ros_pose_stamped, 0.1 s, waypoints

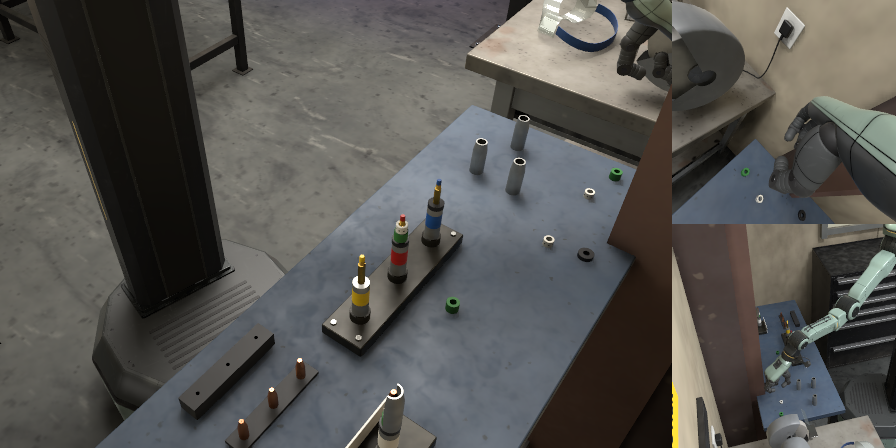R 664 585 200, 0 0 -100, 86 50 0, 17, tips 22 31 129, 23 82 131, 8 52 90, -13 48 80. Base. Camera 1077 -351 767, -57 43 -70, 60 80 0
pose: {position: {x: 0.6636, y: 0.5855, z: 0.2001}, orientation: {x: 0.498, y: 0.867, z: -0.003, w: 0.000}}
gripper: {position: 0.0172}
thumb: {thumb_x: 0.0220, thumb_y: 0.0307, thumb_z: 0.1288}
index: {index_x: 0.0230, index_y: 0.0816, index_z: 0.1307}
middle: {middle_x: 0.0081, middle_y: 0.0523, middle_z: 0.0898}
ring: {ring_x: -0.0134, ring_y: 0.0484, ring_z: 0.0797}
base: {forward: 0.0000, left: 0.0000, turn_left: 0.000}

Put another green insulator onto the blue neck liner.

pose: {position: {x: 0.6643, y: 0.5861, z: 0.1578}, orientation: {x: 0.498, y: 0.867, z: -0.002, w: 0.000}}
gripper: {position: 0.0174}
thumb: {thumb_x: 0.0221, thumb_y: 0.0308, thumb_z: 0.1292}
index: {index_x: 0.0228, index_y: 0.0809, index_z: 0.1304}
middle: {middle_x: 0.0081, middle_y: 0.0523, middle_z: 0.0895}
ring: {ring_x: -0.0134, ring_y: 0.0486, ring_z: 0.0792}
base: {forward: 0.0003, left: 0.0000, turn_left: 0.000}
